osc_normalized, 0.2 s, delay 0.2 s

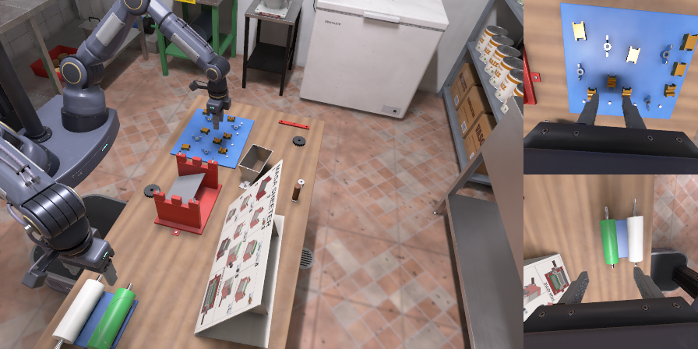R 530 -441 233, 0 0 -100, -100 -3 0, 75. L 537 272 105, 0 0 -100, -3 100 0, 38. Base. Camera 908 -680 933, -13 67 -73, 96 27 8

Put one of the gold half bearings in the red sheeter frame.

[0.000, 0.000, 0.000, 0.000, 0.000, 0.000, -0.36, -0.007, 0.003, -0.081, 0.000, 0.001, 0.006, 0.30, 0.000, 0.000, 0.000]
